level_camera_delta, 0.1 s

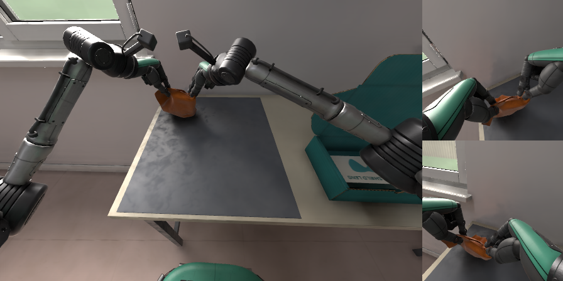R -61 245 438, -52 84 18, 5 -18 98, 0, tips 15 38 125, 25 47 125, 3 45 125, -10 43 56, -22 42 51. L -144 243 439, 31 94 16, -3 18 -98, 0, tips 14 -39 125, 17 -52 126, 7 -45 63, -10 -43 56, -22 -42 51. Base. Head 3 34. Camera 395, -1 74 67, 100 1 0

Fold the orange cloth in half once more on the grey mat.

R500509487499500500500t502523491i496491496m502491495r500500500l500500500 L500508487498501500500t504472487i504527487m500501501r499500500l501501500 B500500500 E501500
